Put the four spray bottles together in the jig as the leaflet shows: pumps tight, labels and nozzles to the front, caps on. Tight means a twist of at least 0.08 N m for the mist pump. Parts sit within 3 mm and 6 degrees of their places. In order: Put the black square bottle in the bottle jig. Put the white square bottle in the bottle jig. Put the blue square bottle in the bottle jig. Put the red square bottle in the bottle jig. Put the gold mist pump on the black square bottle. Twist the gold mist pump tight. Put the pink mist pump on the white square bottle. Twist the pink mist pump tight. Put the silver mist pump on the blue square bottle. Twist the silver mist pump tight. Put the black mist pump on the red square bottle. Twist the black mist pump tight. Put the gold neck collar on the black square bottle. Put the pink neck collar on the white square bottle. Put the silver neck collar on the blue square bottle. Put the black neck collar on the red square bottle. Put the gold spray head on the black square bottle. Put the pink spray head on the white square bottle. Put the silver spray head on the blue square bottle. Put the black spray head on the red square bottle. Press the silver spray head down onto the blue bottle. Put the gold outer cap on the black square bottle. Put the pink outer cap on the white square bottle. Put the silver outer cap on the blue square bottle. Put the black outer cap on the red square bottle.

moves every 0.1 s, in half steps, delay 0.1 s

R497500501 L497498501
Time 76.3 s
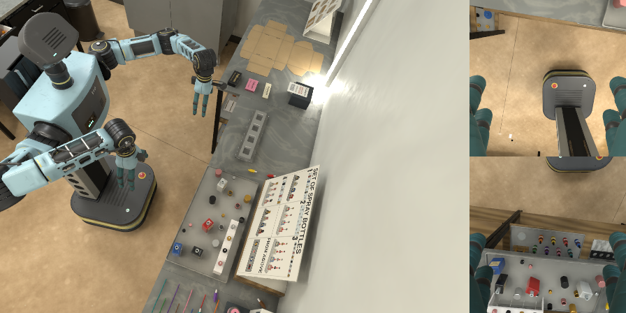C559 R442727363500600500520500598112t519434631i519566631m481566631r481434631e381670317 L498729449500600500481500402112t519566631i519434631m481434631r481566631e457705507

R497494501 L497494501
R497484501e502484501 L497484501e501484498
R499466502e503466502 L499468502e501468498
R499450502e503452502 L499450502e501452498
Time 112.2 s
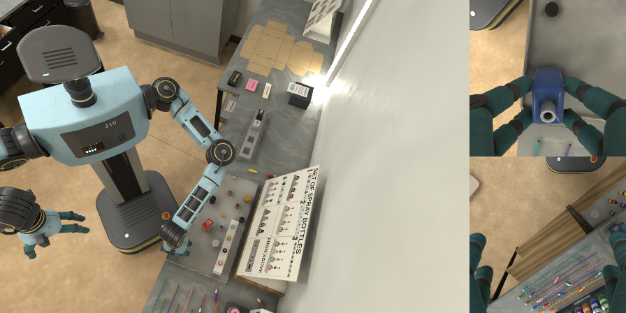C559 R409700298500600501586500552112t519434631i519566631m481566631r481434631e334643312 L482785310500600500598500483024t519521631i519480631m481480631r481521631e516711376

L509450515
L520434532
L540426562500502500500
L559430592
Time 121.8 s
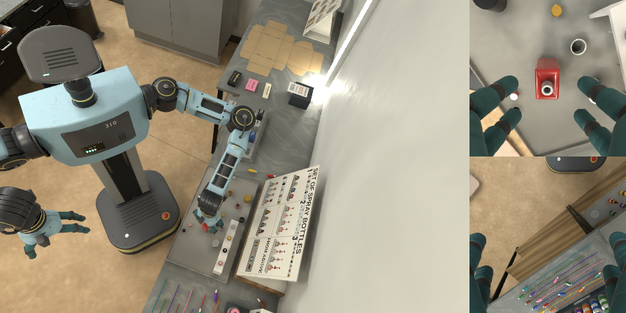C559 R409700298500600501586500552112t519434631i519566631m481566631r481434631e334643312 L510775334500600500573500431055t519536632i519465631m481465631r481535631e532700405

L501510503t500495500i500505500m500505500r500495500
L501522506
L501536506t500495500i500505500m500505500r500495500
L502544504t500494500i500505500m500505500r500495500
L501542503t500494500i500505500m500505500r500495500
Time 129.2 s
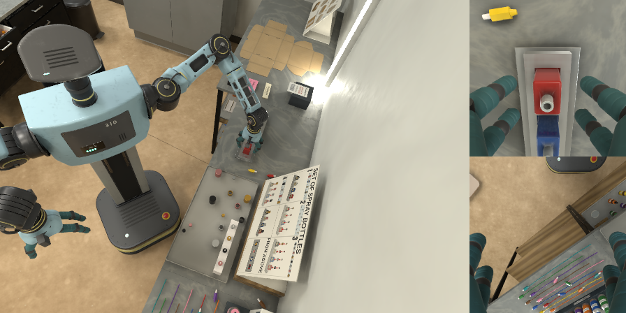C559 R410700298500600501586500552112t519434631i519566631m481566631r481434631e334643312 L554778429500600500405500533061t519539631i519462632m481462631r481538631e506680471

L469472384500442500500
L463476363500430500500
L459480351500424500500
L459482348498422499500
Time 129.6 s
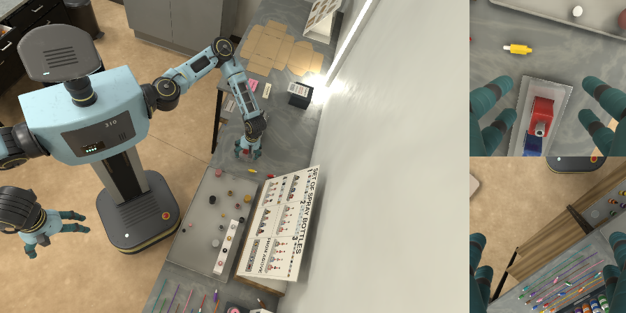C559 R410700298500600500586500552112t519434631i519566631m481566631r481434631e334643312 L550773412500600501400500503064t519540632i519460631m481460631r481540631e512682467

L459484348498422499500
L459484348498422499500
L456486349497422501500
L457486347497422501500
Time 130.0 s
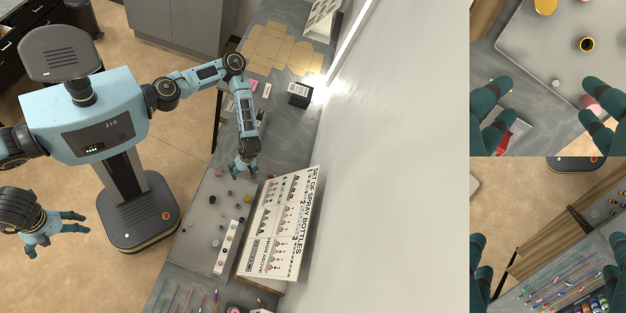C559 R410700298500600500586500552112t519434631i519566631m481566631r481434631e334643312 L543771386500600501409501459064t519540632i519460631m481460631r481540631e523687454

L459488348498422499500
L459490348498422499500e539524365
L457490347498422499500
L459492348498422499500
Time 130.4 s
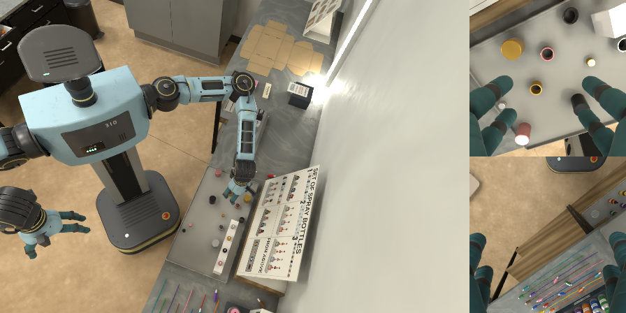C559 R410700298500600500586500552112t519434631i519566631m481566631r481434631e334643312 L537769360500600501436500423064t519540632i519460631m481460631r481540631e532692433

L458494350498422499500
L460498354498424499500
L463502370498432499500
L469508391497444498500
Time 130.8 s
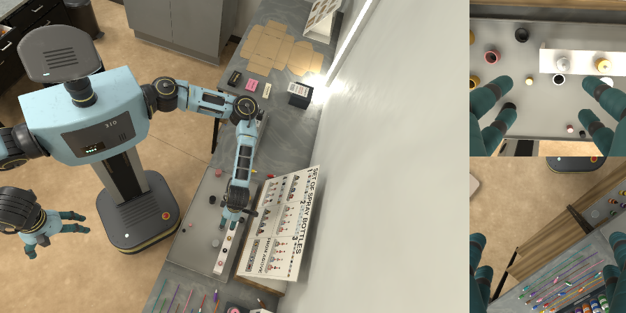C559 R410700298500600500586500552112t519434631i519566631m481566631r481434631e334643312 L531768335499600501476501403064t519540632i519460631m481460631r481540631e534696409

L478516428497462498500
L488522463
L496518488498492499500
L501510498
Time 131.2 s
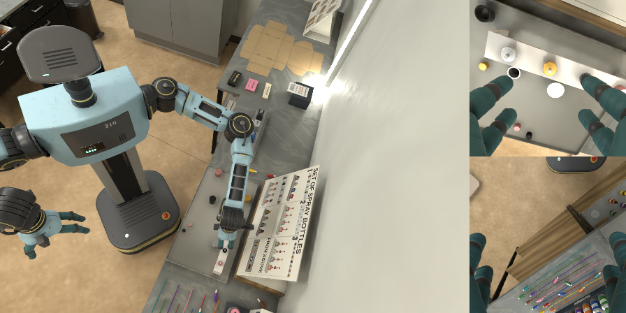C559 R409700298500600501586500552112t519434631i519566631m481566631r481434631e334643312 L526770320500600501501501400064t519540632i519460631m481460631r481540631e530699395

hold
hold
hold
hold
hold
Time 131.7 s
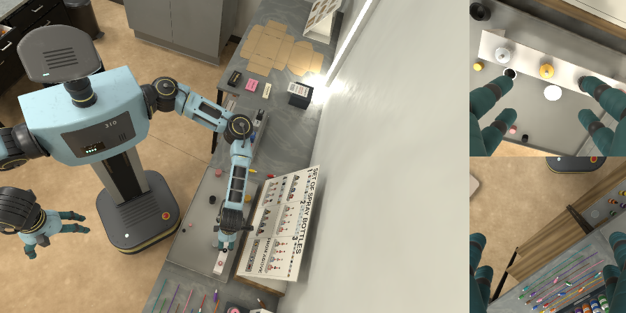C559 R409700298500600501586500552112t519434631i519566631m481566631r481434631e334643312 L527772319500600500502500400064t519540632i519460631m481460631r481540631e530699394

hold
L499500504
hold
L501498503
L501498503
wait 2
L499516502t500489500i500511500m500512500r500488500
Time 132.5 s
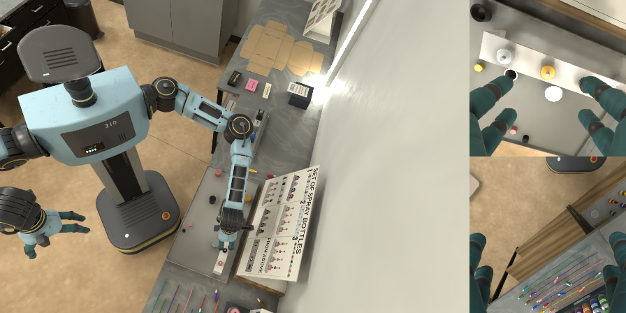C559 R409700298500600501586500552112t519434631i519566631m481566631r481434631e334643312 L527772320500600500503500400064t519540632i519460631m481460631r481540631e530699394

L501532503
L501540503t500488500i500511500m500512500r500488500
L501536503t500487500i500512500m500512500r500488500
L499524502t500487500i500513500m500513500r500488500
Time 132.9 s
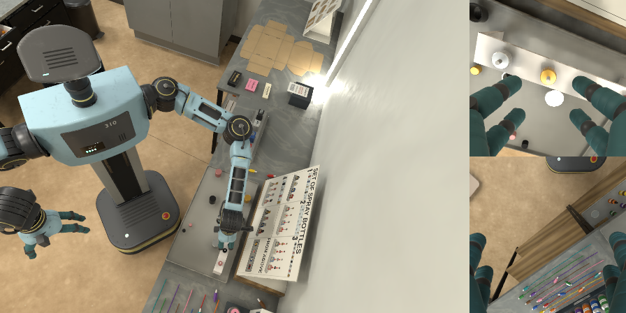C559 R409700298500600501586500552112t519434631i519566631m481566631r481434631e334643312 L527776320500600500502500400044t519529632i519469632m481470631r481530631e529701394

Lt500487500i500513500m500513500r500488500
Lt500493500m500506500r500495500
Lt500496500i500507500m500506500r500495500
Lt500496499i500504499m500504499r500496499
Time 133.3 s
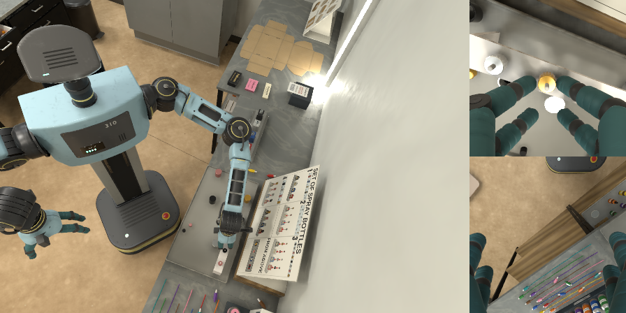C559 R409700298500600501586500552112t519434631i519566631m481566631r481434631e334643312 L527779320500600500502500400015t519515632i519483632m481484632r481517631e529702393

Lt500493497i500509496m500509496r500491497
Lt500491496i500512495m500511495r500490496
L499498502t500493497i500509496m500507497r500494497
L499486502m500503499
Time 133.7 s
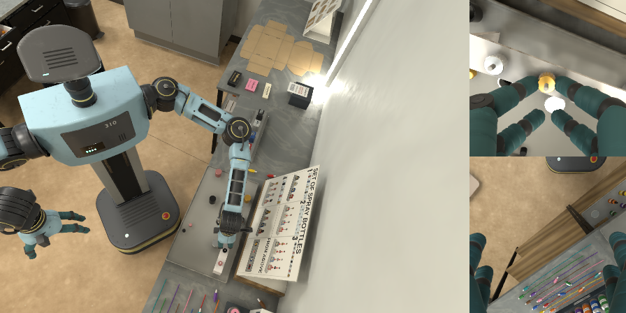C559 R409700298500600501586500552112t519434631i519566631m481566631r481434631e334643312 L527779320500600500502500400012t519513631i519485631m481492629r481510629e529702393

L499470502
L499440502i500510496r500498500
L499414504500498500500i500511495m500502499r500497499
L503396514500490500500t500493498i500512496m500503499
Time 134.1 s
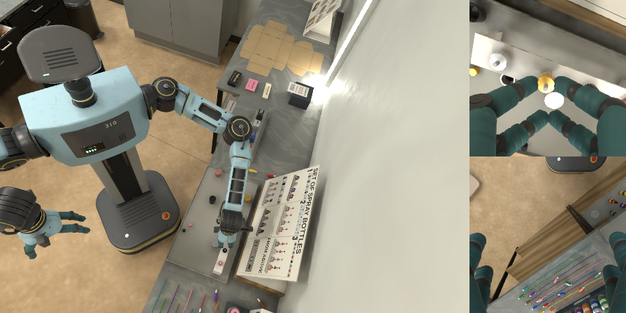C559 R409700298500600501586500552112t519434631i519566631m481566631r481434631e334643312 L527775320500600500502500400012t519512631i519484631m481494628r481508628e529700394

L506392530500478500500t500493497e517454535
L518404567500452500500
L529422605502424501500i500511496m500502499r500498499
L538442635502402501500
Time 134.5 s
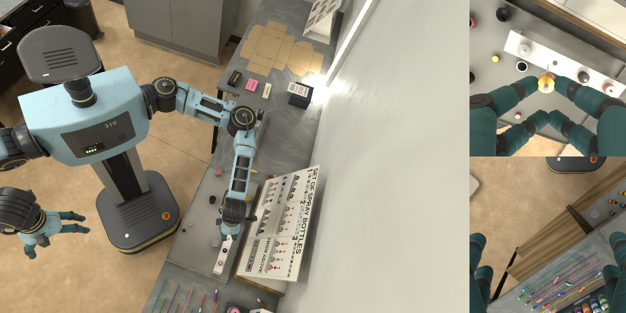C559 R409700298500600501586500552112t519434631i519566631m481566631r481434631e334643312 L528758324501600499515499401011t519512631i519484631m481494628r481508628e533693401

L541460652502390501500
L542472657502386501500
L543482660503384502500
L542488662502382504500i500513495m500503499r500497499
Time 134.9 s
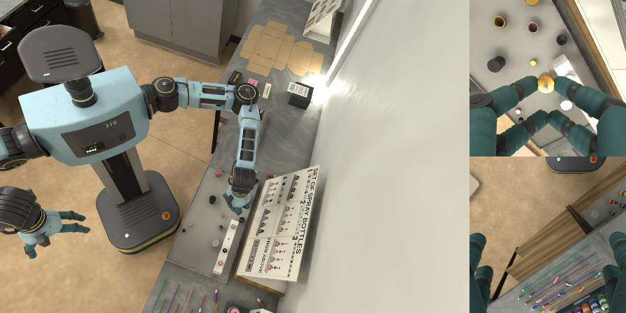C559 R410700298500600501586500552112t519434631i519566631m481566631r481434631e334643312 L535750347501600499567498426011t519512630i519484631m481494628r481508628e534690425

L542492662501382503500
L542494662502382501500
L542496662502382501500e430484621
L542500662503380502500e422490611
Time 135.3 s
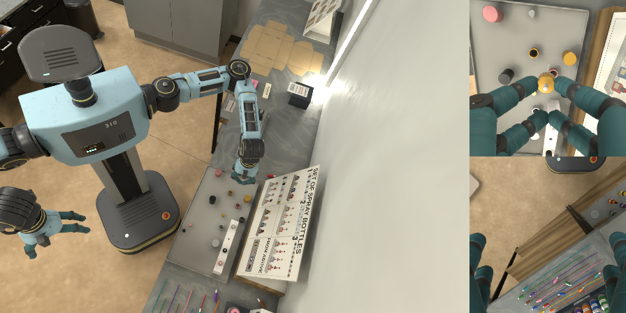C559 R410700298500600501586500552112t519434631i519566631m481566631r481434631e334643312 L542748374500600499599499485011t519512631i519485631m481494628r481508628e526687450

L542502662503380502500
L542506662502380501500
L544506663502382501500
L544508663502382501500e419490561
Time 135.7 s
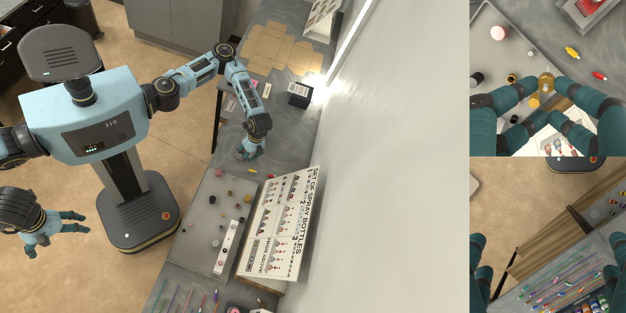C559 R410700298500600501586500552112t519434631i519566631m481566631r481434631e334643312 L550748401500600499586500551011t519512631i519485631m481494628r481508628e512685467

L542508662503382499500e428494548
L540510661503382499500e437496538
L540510661503382499500e448496528
L542512662503382499500e457500522
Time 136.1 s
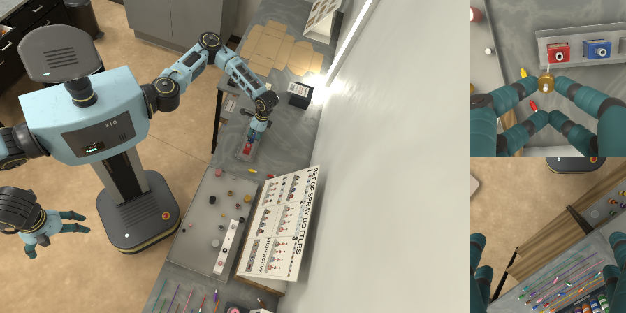C559 R410700298500600501586500552112t519434631i519566631m481566631r481434631e334643312 L557750428500600499534501594011t519512631i519485631m481494628r481508628e499684476

L543514660501384498500e471506515
L543516660501384498500e486504507
L541518659501384498500e499506502
L541520659503384499500e511508495
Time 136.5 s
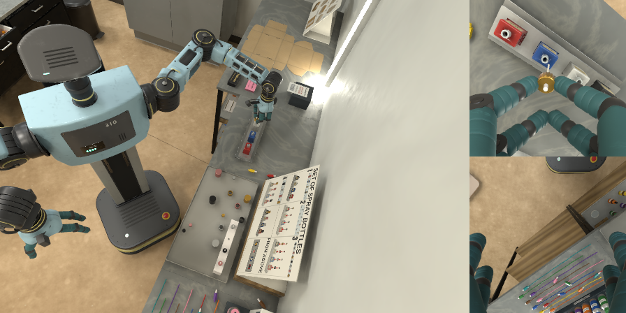C559 R410700298500600501586500552112t519434631i519566631m481566631r481434631e334643312 L565752454500600499467501594011t519512631i519485631m481494628r481508628e493684479

L539520655503386499500e524514489
L536522641503396499500e534518484
L532524619503412499500e540520476
L522524584504438498500
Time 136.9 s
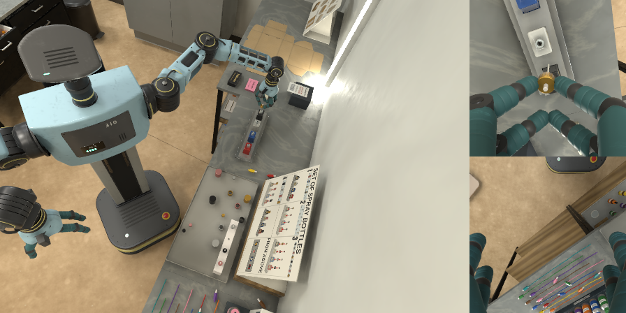C559 R410700299500600501586500552112t519434631i519566631m481566631r481434631e334643312 L571756480499600499416500554011t519512631i519485631m481494628r481508628e497686478

L513524549504462498500
L505516522
hold
hold
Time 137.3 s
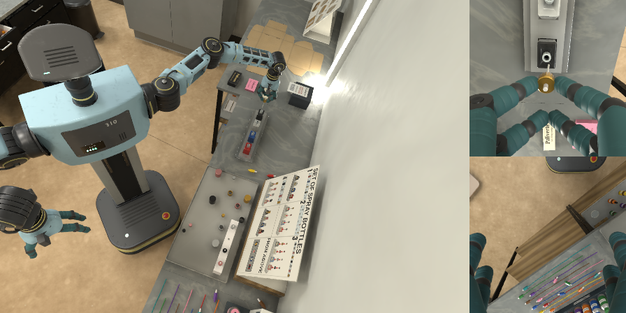C559 R410700298500600500586500552112t519434631i519566631m481566631r481434631e334643312 L574760491500600500404500528011t519512631i519485631m481494628r481508628e502689475

hold
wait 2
L498498499
L497500498
hold
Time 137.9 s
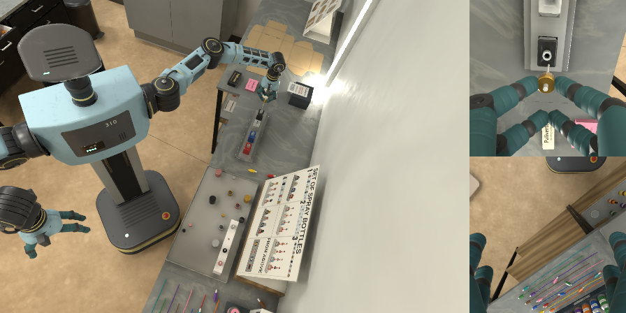C559 R410700298500600501586500552112t519434631i519566631m481566631r481434631e334643312 L575761492500600500404500528011t519512631i519485631m481494628r481508628e502689475

hold
L498498499t500494498i500512495m500502499
hold
hold
L497502493
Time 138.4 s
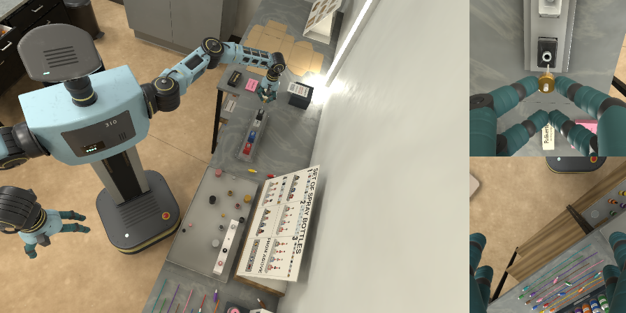C559 R410700298500600501586500552112t519434631i519566631m481566631r481434631e334643312 L575761491500600500404500528011t519513631i519485631m481494628r481508628e501689475

L499506487
L499508487
L498508489
L497510493
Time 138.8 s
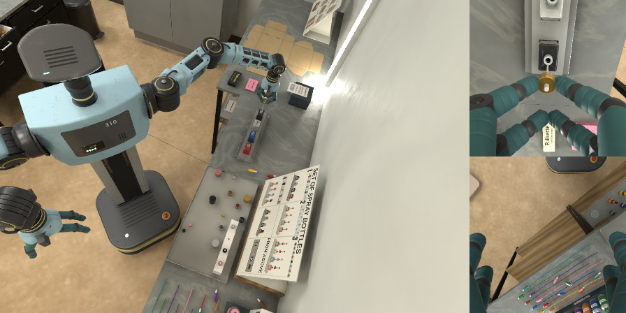C559 R410700298500600501586500552112t519434631i519566631m481566631r481434631e334643312 L575762490500600500404500528011t519513631i519485631m481494628r481507628e502689475

L498514496
L497524498
L496534499
L496542499
